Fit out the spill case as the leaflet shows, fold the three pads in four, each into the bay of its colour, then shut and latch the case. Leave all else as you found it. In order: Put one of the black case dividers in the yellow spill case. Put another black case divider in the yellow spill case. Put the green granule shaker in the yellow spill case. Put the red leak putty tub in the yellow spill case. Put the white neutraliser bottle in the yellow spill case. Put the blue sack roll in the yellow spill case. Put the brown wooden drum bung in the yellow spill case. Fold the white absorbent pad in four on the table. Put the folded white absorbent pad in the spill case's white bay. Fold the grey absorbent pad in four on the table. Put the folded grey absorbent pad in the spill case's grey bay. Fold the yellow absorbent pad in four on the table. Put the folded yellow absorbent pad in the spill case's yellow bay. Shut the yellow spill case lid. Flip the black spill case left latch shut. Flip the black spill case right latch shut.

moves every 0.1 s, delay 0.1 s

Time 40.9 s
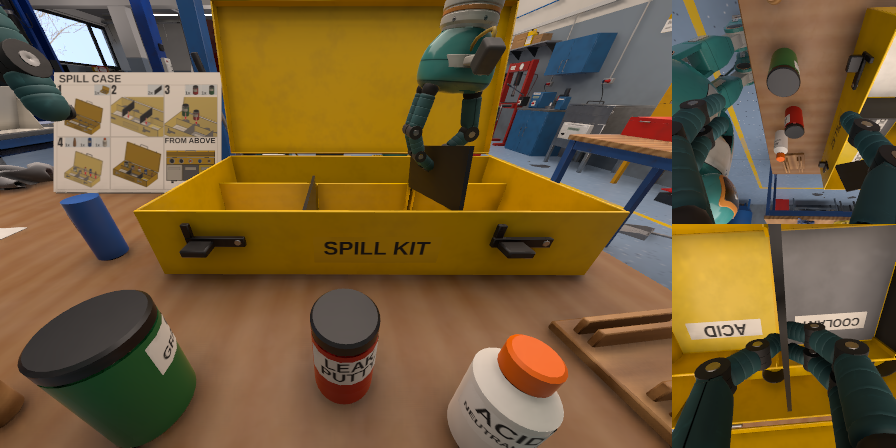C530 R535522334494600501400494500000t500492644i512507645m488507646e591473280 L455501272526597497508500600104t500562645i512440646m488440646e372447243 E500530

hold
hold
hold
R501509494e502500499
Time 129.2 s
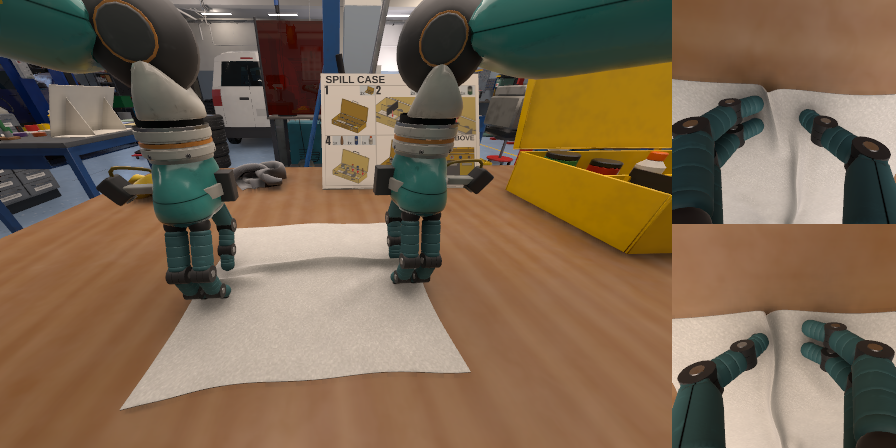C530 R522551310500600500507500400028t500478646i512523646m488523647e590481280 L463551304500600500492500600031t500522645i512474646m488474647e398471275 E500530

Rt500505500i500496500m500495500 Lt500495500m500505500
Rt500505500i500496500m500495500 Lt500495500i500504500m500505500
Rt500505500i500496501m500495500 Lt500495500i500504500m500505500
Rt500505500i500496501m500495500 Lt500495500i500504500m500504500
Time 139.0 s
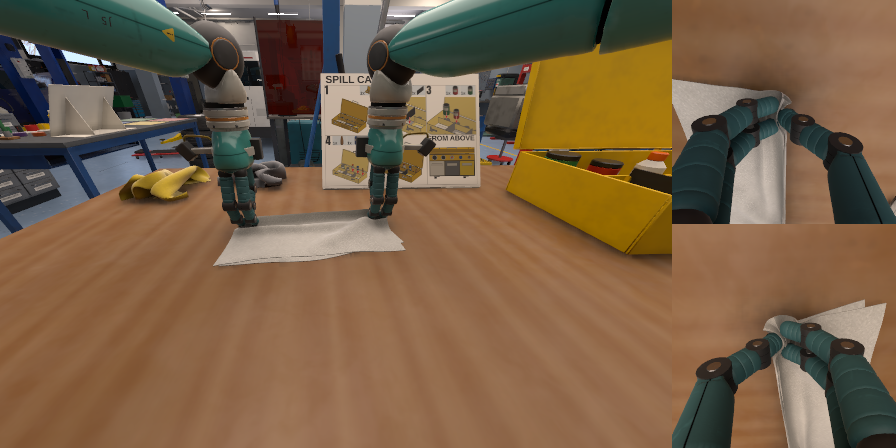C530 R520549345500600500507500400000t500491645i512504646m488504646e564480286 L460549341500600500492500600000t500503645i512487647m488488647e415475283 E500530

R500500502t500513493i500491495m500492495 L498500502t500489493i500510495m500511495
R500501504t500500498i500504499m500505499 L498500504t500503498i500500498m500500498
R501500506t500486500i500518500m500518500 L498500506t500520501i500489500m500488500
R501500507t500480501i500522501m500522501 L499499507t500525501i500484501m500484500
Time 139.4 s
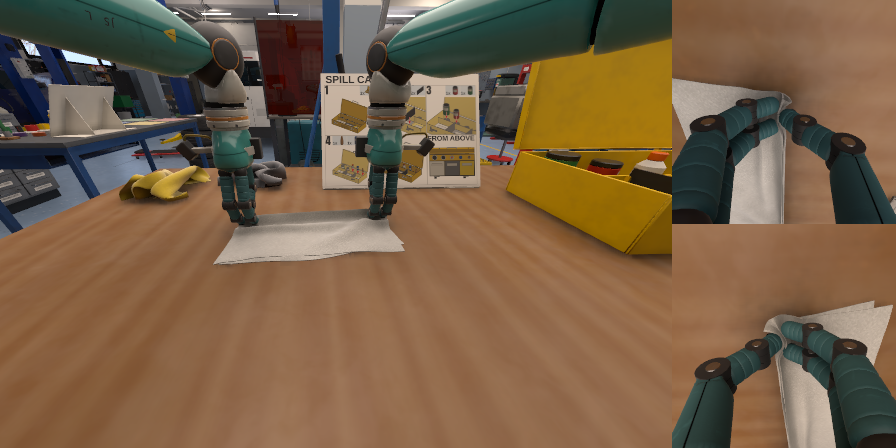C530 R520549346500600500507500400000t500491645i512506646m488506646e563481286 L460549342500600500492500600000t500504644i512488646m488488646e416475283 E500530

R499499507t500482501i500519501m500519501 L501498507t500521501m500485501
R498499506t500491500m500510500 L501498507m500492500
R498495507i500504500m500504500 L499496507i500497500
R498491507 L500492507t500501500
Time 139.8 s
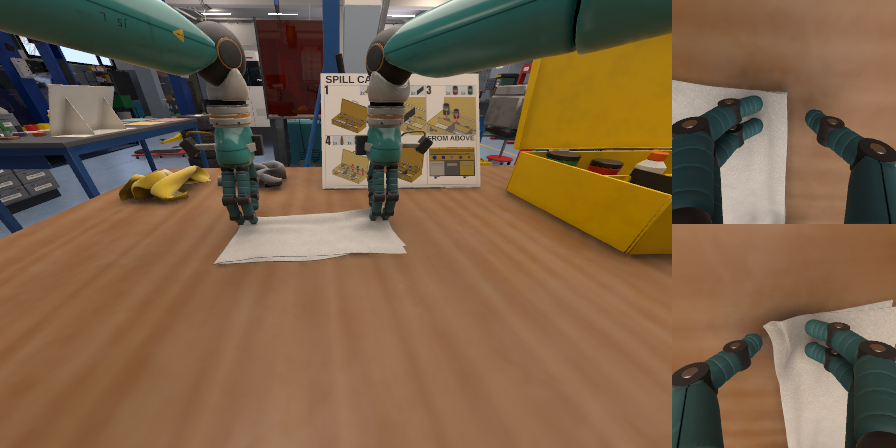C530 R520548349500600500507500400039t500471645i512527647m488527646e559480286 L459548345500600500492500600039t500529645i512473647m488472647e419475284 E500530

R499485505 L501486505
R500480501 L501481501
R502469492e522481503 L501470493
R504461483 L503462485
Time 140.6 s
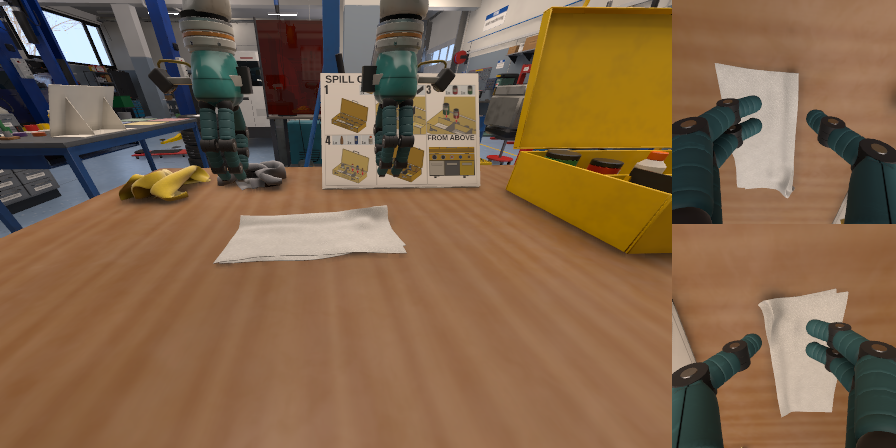C530 R521525344500600501507501400040t500471645i512528647m488528647e569468287 L460526340500600501492499600040t500529645i512472647m488472647e413463282 E500530

R500491496 L499491496
L500497499
hold
hold
hold
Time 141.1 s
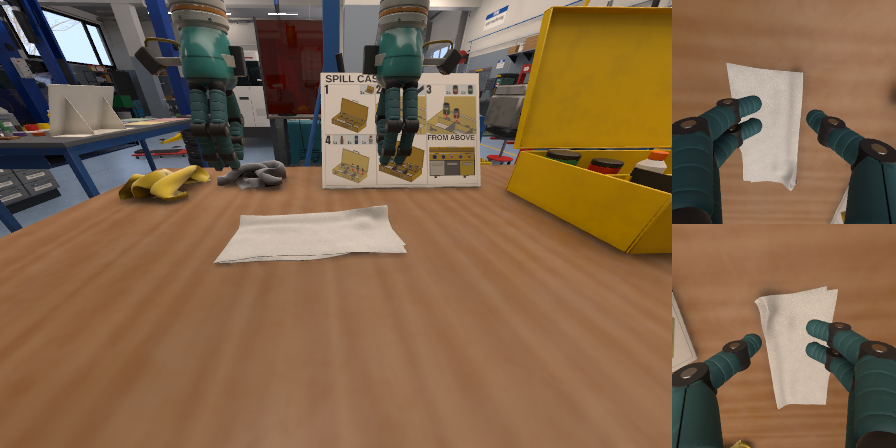C530 R521520342500600500507500400040t500471645i512528647m488528647e571465286 L460521337500600500492500600040t500529645i512472647m488472647e411460281 E500530

hold
R499500500 L500500500
hold
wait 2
R497502499500504500500t500491500i500509500m500509500 L498499499
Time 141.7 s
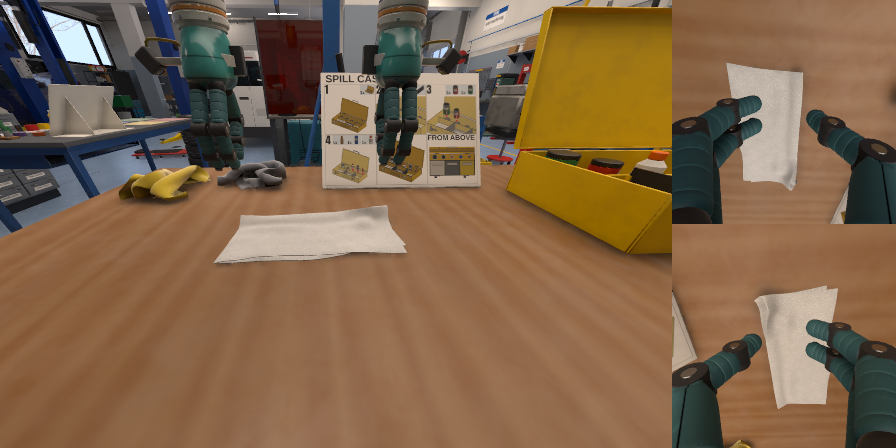C530 R520520342500600500507500400040t500471645i512528647m488528647e571465286 L460521337500600500492500600040t500529645i512472647m488472647e411460281 E500530

R494504498500509500500 L496498498
R491506496500513500500 L494499497
R489507495500516500500 L493499497
R488507495500517500500e494501501 L492499496
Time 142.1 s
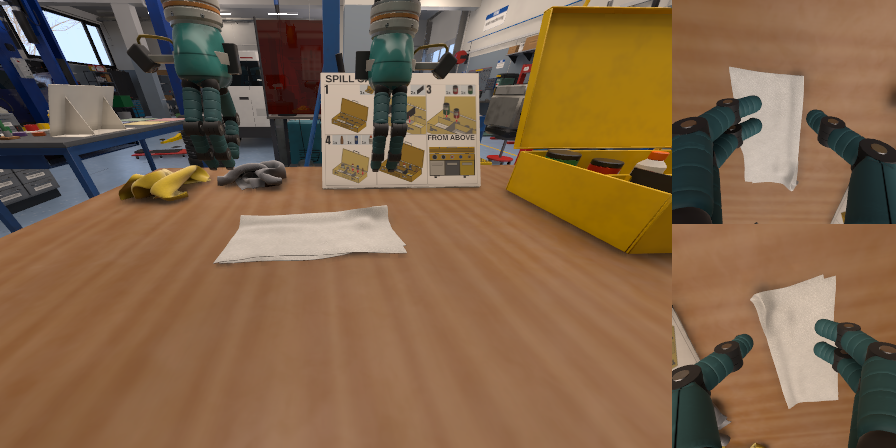C530 R517522340500600500492500400056t500462645i512536647m488536647e570466287 L458521336500600500492500600040t500529645i512472647m488472647e409460281 E500530

R488507496500517500500e493500501 L492498496
R487507496500517500500 L492498497
R488507496500518500500 L493499497
R489507497500518500500 L492499496
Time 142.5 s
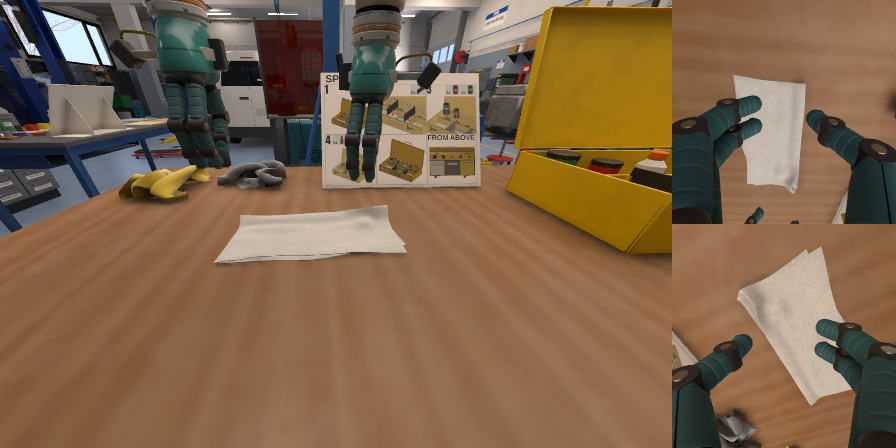C530 R512525338500600500466500406057t500462645i512536647m488537646e566467287 L455520335500600500492500600040t500529645i512472647m488472647e406459279 E500530

R489507497500517500500 L492499496
R489506496500517500500 L492499496
R489507496500517500500 L492500497
R488508495500517500500 L492499496e494495496
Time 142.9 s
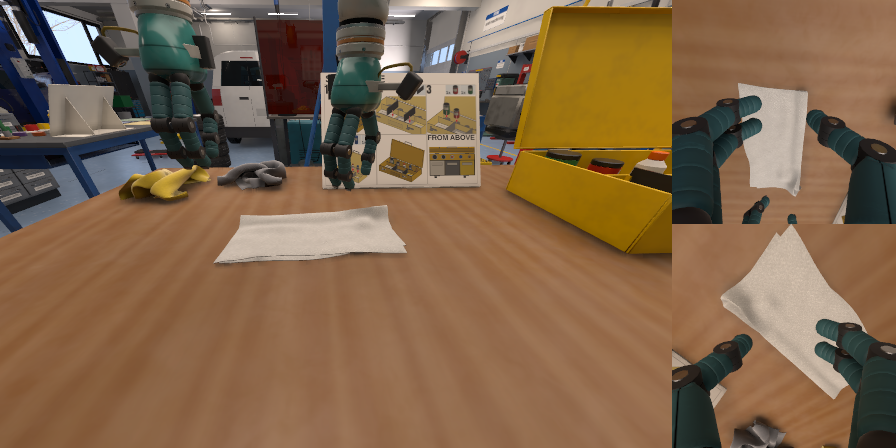C530 R508528337501600500444500417057t500462645i512536647m488537646e563469287 L452519333500600500492500600040t500529645i512472647m488472647e402459277 E500530

R488508495500518500500 L493499496
R488507495500517500500 L492498497
R488508496500517500500 L492499497
R488507496500518500500 L492498497
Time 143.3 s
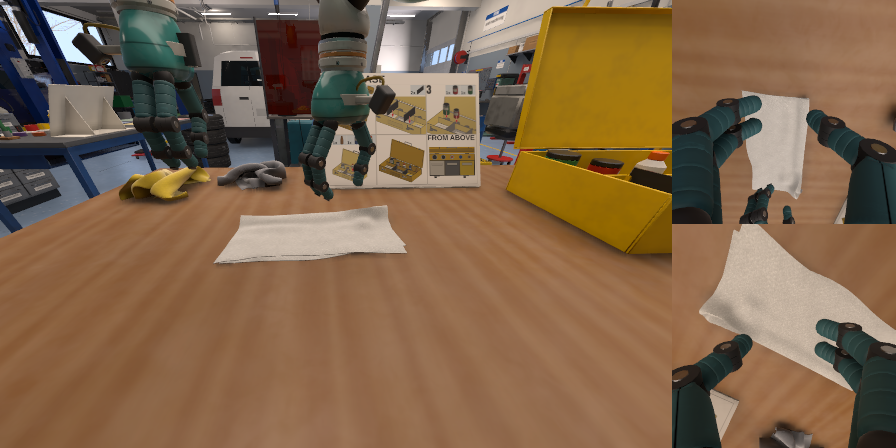C530 R501532335501600500422500437057t500462645i512536647m488537646e559471287 L448519332500600500492500600040t500529645i512472647m488472647e399457275 E500530

R488506495500517500500 L492498497
R489506495500517500500e494500500 L493498496
R489506495500517501500e494500500 L493498495
R488507495500517501500 L492499496
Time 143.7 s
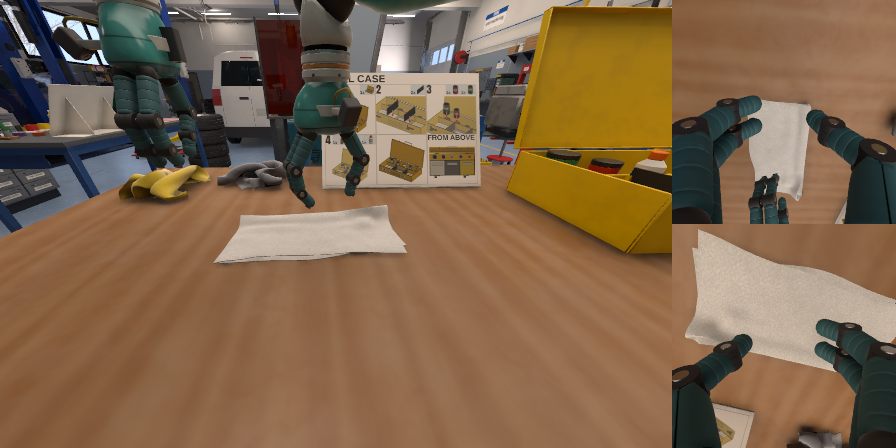C530 R497534333501600499410500457058t500462645i512536647m488537646e556472287 L445518330500600500492500600040t500529645i512472647m488472647e396457273 E500530

R489507495500518500500 L493498496
R491509496500517500500 L493499496
R492509497500515500500 L492498497
R494514498500509500500 L492498497
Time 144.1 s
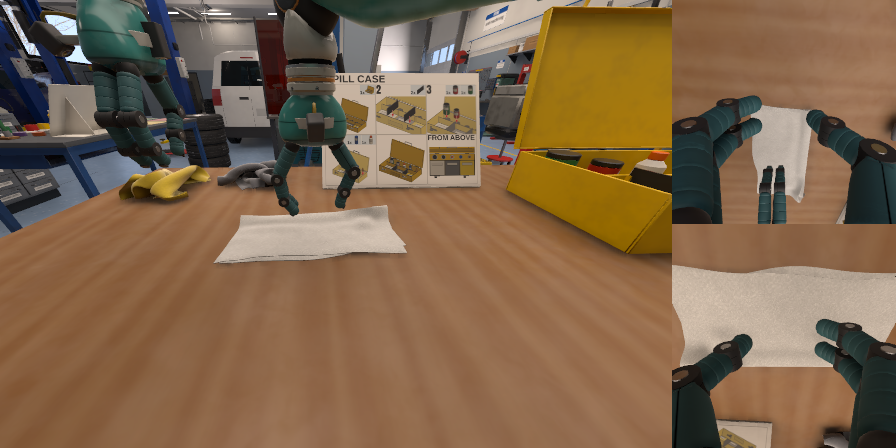C530 R492538331500600499401500486058t500462645i512536647m488537646e552474287 L441517328500600500492500600040t500529645i512472647m488472647e394456271 E500530

R496519498 L492498497
R499521499 L492499497
R500519500 L492499497
R499514500 L492499497
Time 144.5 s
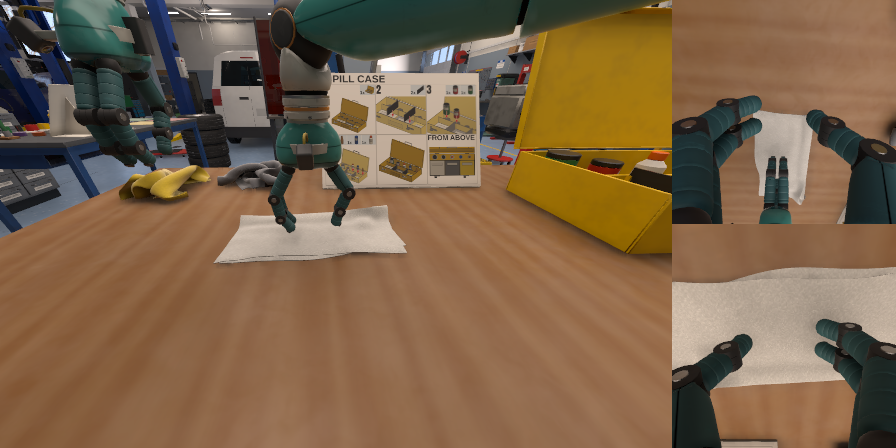C530 R490545330500600499400500491058t500462645i512536647m488537646e550479286 L438517327500600500492500600040t500529645i512472647m488472647e391456269 E500530

R499509500 L493499496
R499506500 L493500496
R500505500 L493500497
R500504500 L495500498
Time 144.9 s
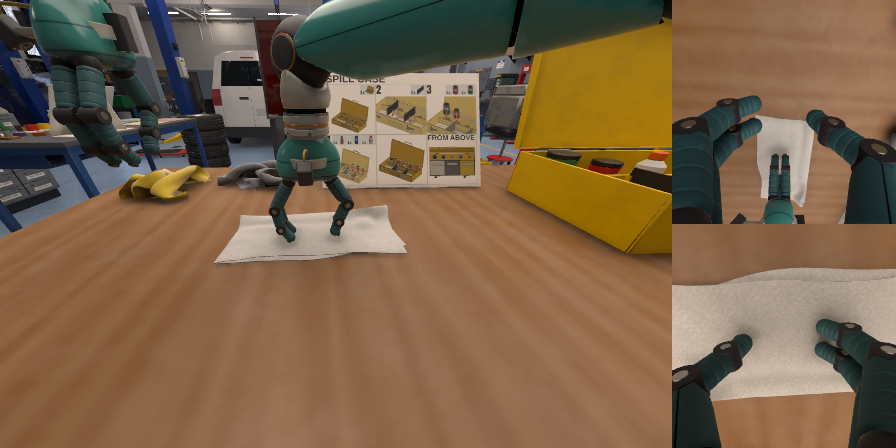C530 R490550330500600499400500491058t500462645i512536647m488537646e549481286 L434516325500600500492500600040t500529645i512472647m488472647e388455267 E500530

R500503500 L497499499
L498500499
R501503500i500501500 L499500500
hold
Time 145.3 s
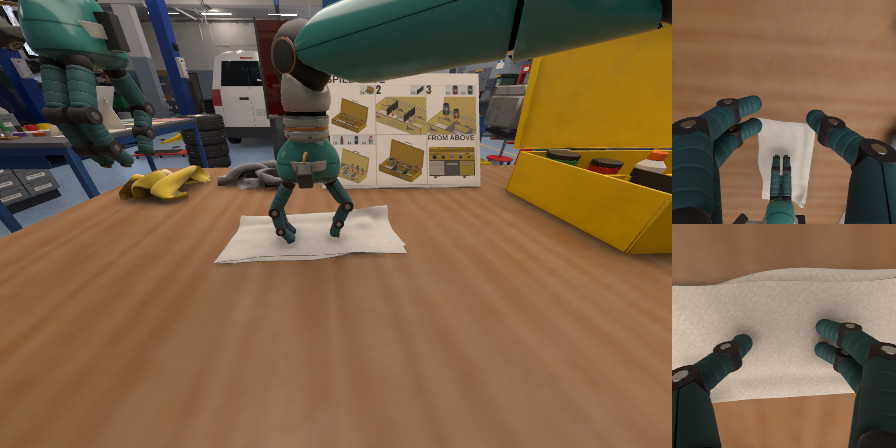C530 R490550330499600500400499490057t500462645i512536646m488536646e549482286 L433516325500600500492500600040t500529645i512472647m488472647e387455266 E500530

hold
Rt500504500i500496500m500496500
Rt500505500i500495500m500495500
hold
Rt500505500i500495500m500495500
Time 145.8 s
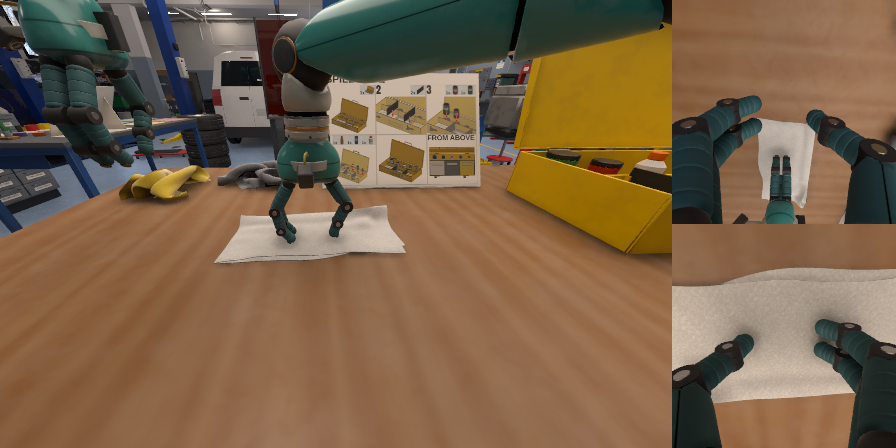C530 R490550330499600500400499490054t500464645i512535646m488535646e550482286 L433516325500600500492500600040t500529645i512472647m488472647e387455266 E500530

Rt500505500
Rt500505500i500496500m500496500
R501503500t500505500i500496500m500496500
Rt500505500i500496500m500496500
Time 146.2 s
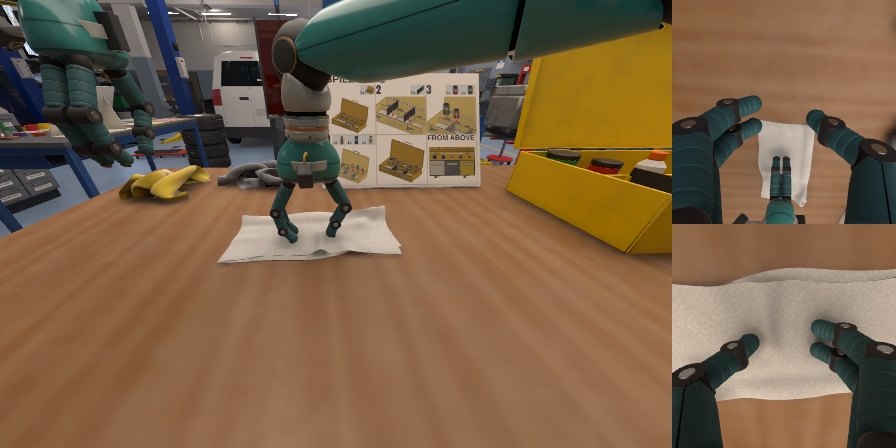C530 R490550330499600500400499490046t500469645i512532646m488532646e550482286 L433516325500600500492500600040t500529645i512472647m488472647e387455266 E500530

Rt500505500i500496500m500496500
Rt500505500i500496500m500496500
Rt500505500i500496500m500496500
Rt500505500i500496500m500496500
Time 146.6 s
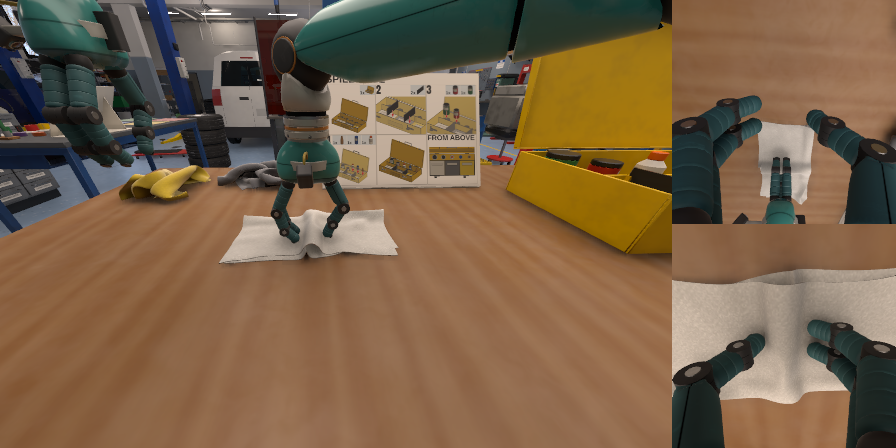C530 R490550330499600500400499490037t500475645i512528646m488529646e549482286 L433516325500600500492500600040t500529645i512472647m488472647e387455266 E500530

Rt500505500i500496500m500496500
Rt500505500i500496500m500496500
Rt500505500
Rt500505500i500496501m500496501
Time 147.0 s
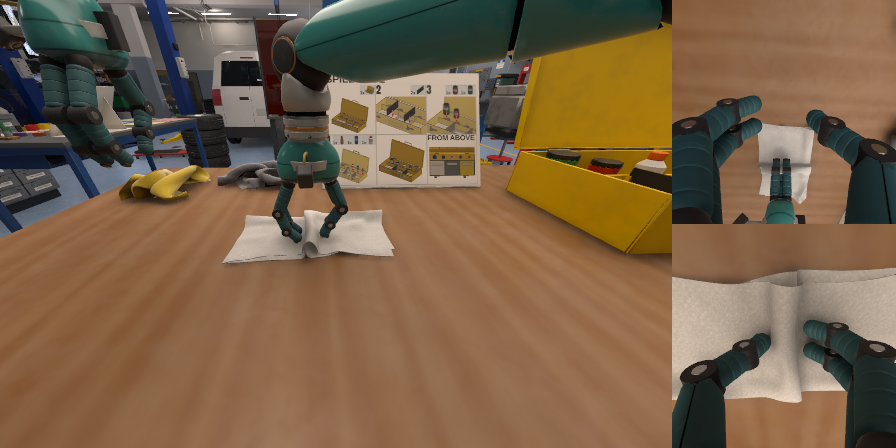C530 R490550331499600500400499490028t500480645i512525646m488525646e549482286 L433516325500600500492500600040t500529645i512472647m488472647e387455266 E500530

Rt500505500
Rt500505500i500496500m500496500
Rt500505500i500495500m500495500
Rt500505500i500495500m500495500
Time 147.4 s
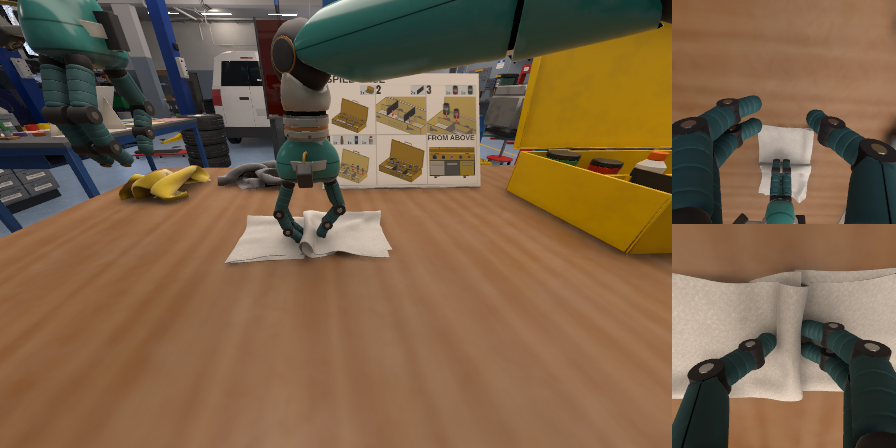C530 R490550331499600500400499490020t500485646i512522647m488522647e549482286 L433516325500600500492500600040t500529645i512472647m488472647e387455266 E500530

Rt500506500i500495500m500495500
Rt500506500i500495500m500495500
Rt500506500i500495500m500495500
Rt500506500i500495500m500495500
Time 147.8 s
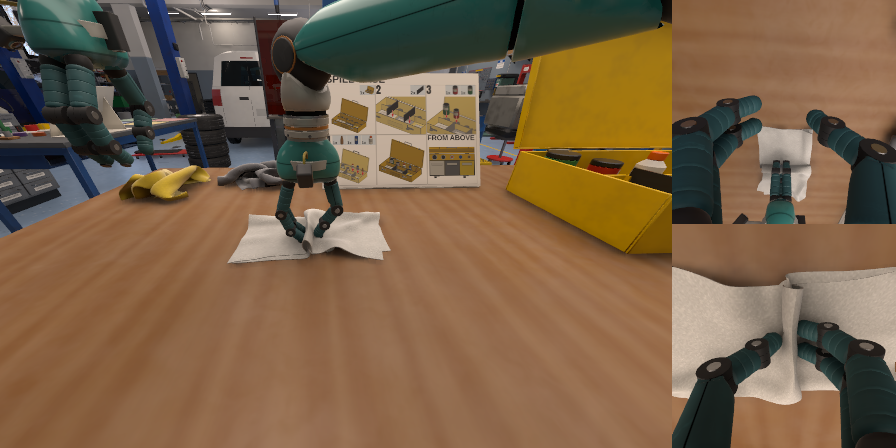C530 R490550331499600500400499490012t500490646i512518647m488519647e549482286 L433516325500600500492500600040t500529645i512472647m488472647e387455266 E500530

Rt500506500i500495500m500495500
Rt500505500i500495500m500495500
Rt500502499i500494500m500494500
Rt500501499i500493500m500494500
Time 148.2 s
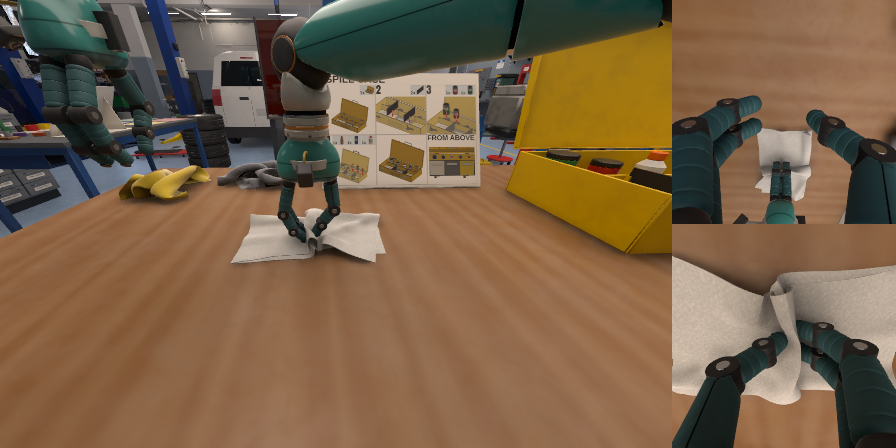C530 R490550331500600500400500490002t500495647i512514647m488514647e549482286 L433516325500600500492500600040t500529645i512472647m488472647e387455266 E500530

Ri500498499m500493499
Ri500499499m500492499
Rt500505498i500496499m500496499
Rt500510495i500491497m500493497
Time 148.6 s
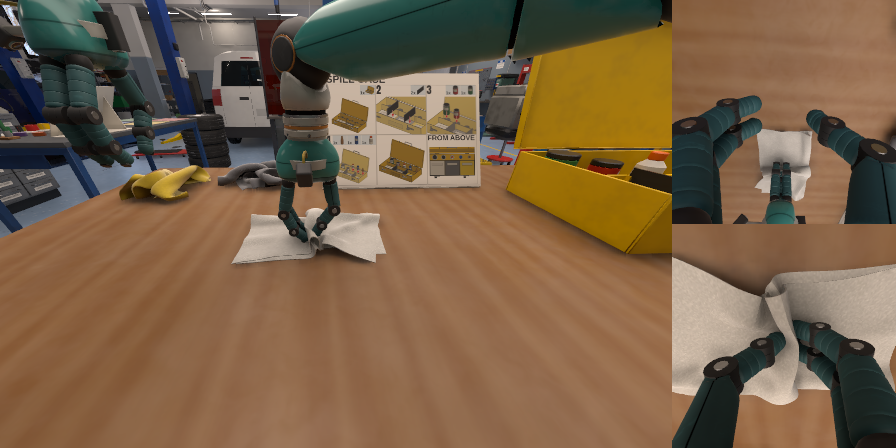C530 R490550331499600500400499490001t500493647i512513647m488511648e549482286 L433516325500600500492500600040t500529645i512472647m488472647e387455266 E500530

Rt500517491i500486494m500488494
Rt500522488i500482492m500483492
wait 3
R501502500
R500499499
R500496500
